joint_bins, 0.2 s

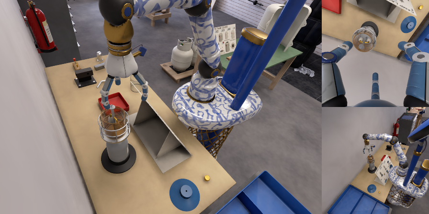R joints 4 24 31 71 -12 88 -65, 523 142 461, 0 1 -100, -1 100 1, 116, tips 0 -66 147, 57 33 147, -57 33 147. Torso joints 593. Base. Camera 616 558 839, -35 -61 -71, -91 40 10

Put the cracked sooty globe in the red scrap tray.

134 137 125 116 125 131 117 209 128 128 128 128 128 128 128 128 128 128 128 128 128
